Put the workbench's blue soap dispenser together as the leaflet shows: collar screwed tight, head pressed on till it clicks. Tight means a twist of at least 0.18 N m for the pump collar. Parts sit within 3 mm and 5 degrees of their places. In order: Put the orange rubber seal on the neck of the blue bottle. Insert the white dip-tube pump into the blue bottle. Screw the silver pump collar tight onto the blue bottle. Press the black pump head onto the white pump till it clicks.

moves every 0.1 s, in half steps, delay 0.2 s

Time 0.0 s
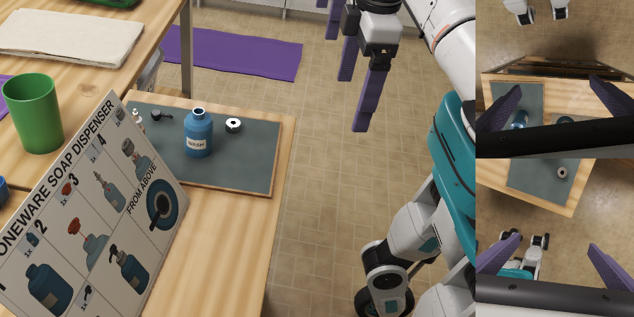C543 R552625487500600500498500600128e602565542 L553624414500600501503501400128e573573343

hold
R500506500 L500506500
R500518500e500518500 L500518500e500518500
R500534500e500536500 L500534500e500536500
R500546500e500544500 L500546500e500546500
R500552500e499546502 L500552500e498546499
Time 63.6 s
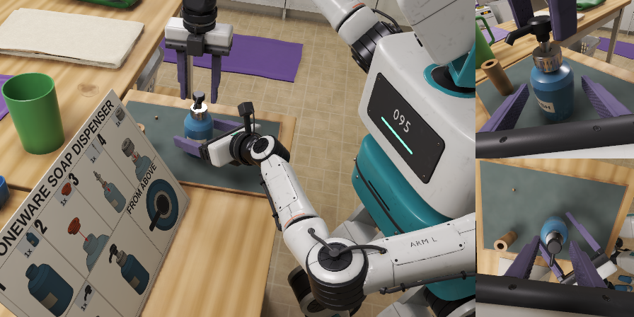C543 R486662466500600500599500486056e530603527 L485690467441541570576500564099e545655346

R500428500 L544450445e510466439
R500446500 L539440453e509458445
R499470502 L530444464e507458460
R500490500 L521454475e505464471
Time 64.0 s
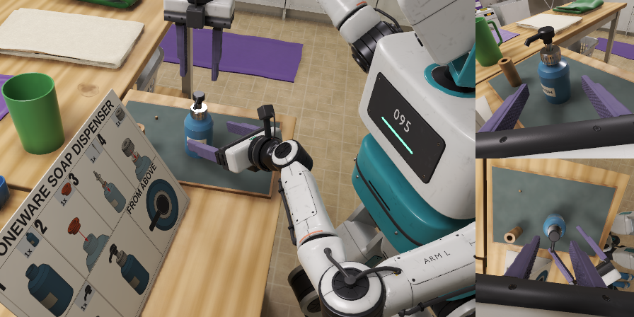C543 R486647466500600499599500486056e530598524 L495680455441541570576500565099e548648333

L512474488e503480488
L504492498e500492496
hold
hold
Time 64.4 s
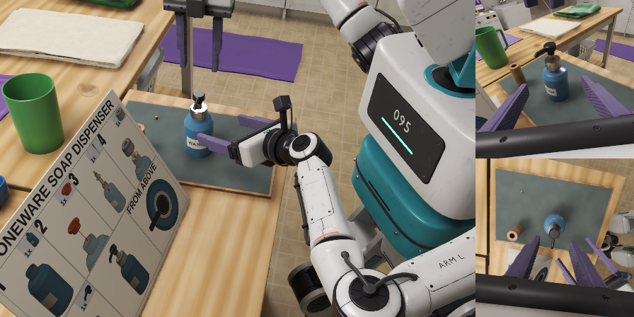C543 R486644466500600500599500486056e530597523 L499672450441541570576500564099e549643329

hold
hold
hold
hold
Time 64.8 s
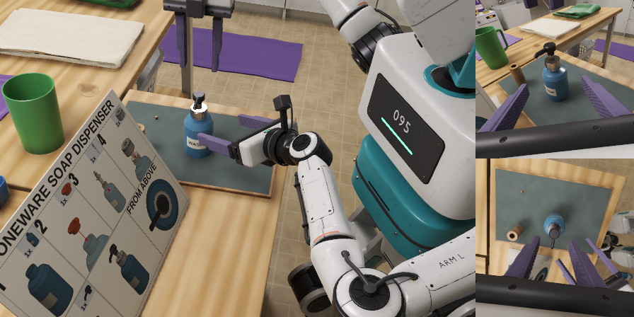C543 R486644466500600500599500486056e530597523 L499672450441541570577500564099e549643329

hold
hold
hold
hold
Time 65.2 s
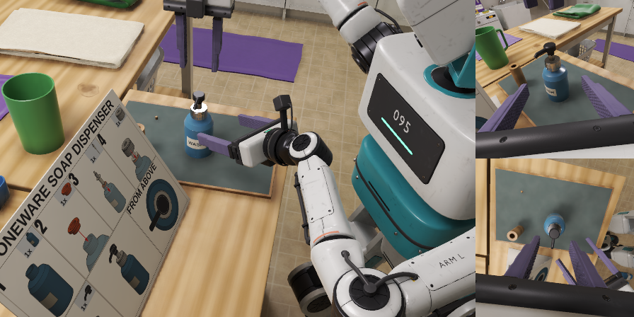C543 R486644466500600500599500486056e530597523 L499672450441541570577500564099e549643329

hold
hold
hold
hold
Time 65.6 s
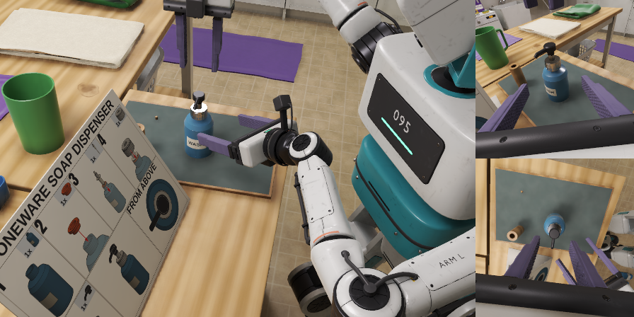C543 R486644466500600500599500486056e530597523 L499672450441541570577500564099e549643329

done
